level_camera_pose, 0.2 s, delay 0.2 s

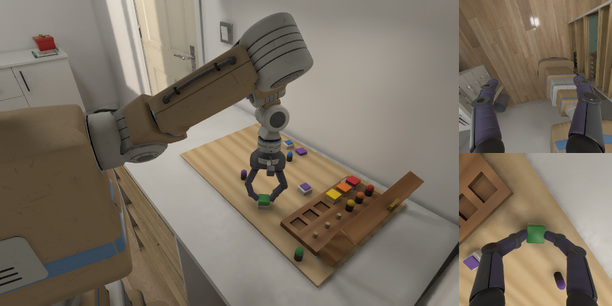R 91 534 542, -3 98 -17, -100 -2 8, 25, tips 0 -21 145, 0 21 145. L -863 327 613, 0 100 0, 92 0 40, 126, tips 0 75 146, 0 -74 147. Base. Camera 577, -1 58 82, 100 1 0
R523634385497598483400498508025t500500500i500500500 L284582403500600500592500540126t500500500i500500500 B500500500

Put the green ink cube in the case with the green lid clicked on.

R523636385497598483400498508010t500529486i500458477
